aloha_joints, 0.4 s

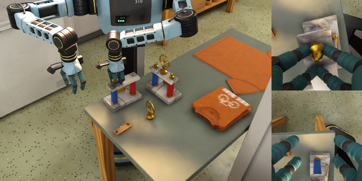R joints 101 67 -96 113 -84 92 16, 436 -281 240, 0 0 -100, -87 -49 0, 49, tips 19 -33 131, 19 33 131, -19 32 131, -19 -32 131. L joints 94 -2 -101 96 -88 78 -69, 338 -100 153, 0 0 -100, -97 -24 0, 14, tips 19 15 129, 19 -15 130, -19 -4 131, -19 5 131. Torso joints 756. Base. Camera 1320 -154 985, -73 11 -67, 15 99 0
[1.633, -0.034, -1.770, 1.670, -1.534, 1.369, -1.210, 0.13, 0.019, 0.015, 0.129, 0.019, -0.015, 0.130, -0.019, -0.004, 0.131, -0.019, 0.005, 0.131, 1.761, 1.169, -1.670, 1.967, -1.474, 1.614, 0.285, 0.44, 0.019, -0.033, 0.131, 0.019, 0.033, 0.131, -0.019, 0.032, 0.131, -0.019, -0.032, 0.131, 0.756, 0.000, 0.000, 0.000]

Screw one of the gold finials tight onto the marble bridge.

[1.624, -0.029, -1.762, 1.650, -1.534, 1.374, -1.608, 0.00, 0.019, -0.006, 0.119, 0.019, 0.018, 0.109, -0.019, 0.031, 0.104, -0.019, -0.029, 0.106, 1.760, 1.170, -1.670, 1.967, -1.474, 1.613, 0.284, 0.45, 0.019, -0.033, 0.131, 0.019, 0.032, 0.132, -0.019, 0.032, 0.131, -0.019, -0.032, 0.131, 0.756, 0.000, 0.000, 0.000]
